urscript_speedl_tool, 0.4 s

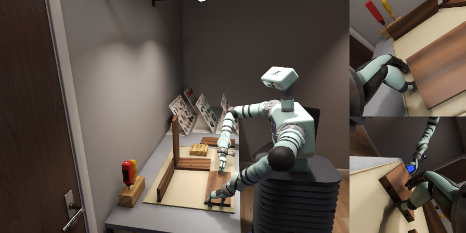R 245 791 1343, -32 87 -39, -8 -43 -90, 45, tips 14 10 105, 18 68 105, 4 68 105. L 178 803 1055, 5 97 25, 99 -2 -13, 33, tips 12 -20 103, 16 -66 105, 4 -65 104. Base. Camera 821, -1 31 95, 100 4 0

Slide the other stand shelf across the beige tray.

speedl(in_tool([0.000, 0.000, 0.000, 0.00, 0.00, 0.00]), a=5) # right
rq_move(163) # right
set_thumb([-0.004, 0.003, -0.002]) # right
set_index([0.000, 0.000, 0.000]) # right
set_middle([0.000, 0.000, 0.000]) # right
speedl(in_tool([0.000, 0.000, 0.000, 0.00, 0.00, 0.00]), a=5) # left
rq_move(129) # left
set_thumb([-0.002, 0.025, 0.003]) # left
set_index([0.000, -0.017, 0.001]) # left
set_middle([0.000, -0.007, 0.003]) # left
set_base([0.000, 0.000, 0.000])
